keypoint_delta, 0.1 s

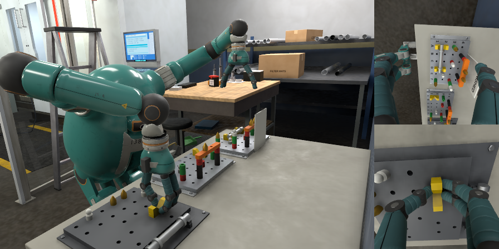R -82 362 576, -1 100 -1, 82 0 -57, 12, tips 0 -14 145, 12 14 147, -12 15 146. L 217 164 1176, 0 100 0, 82 0 -58, 126, tips 0 75 145, 12 -74 147, -12 -74 147. Base. Camera 390, -1 27 96, 100 4 0

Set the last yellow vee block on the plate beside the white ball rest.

R500492500510500493491500507t500509496i500493498m500494498 B500500500
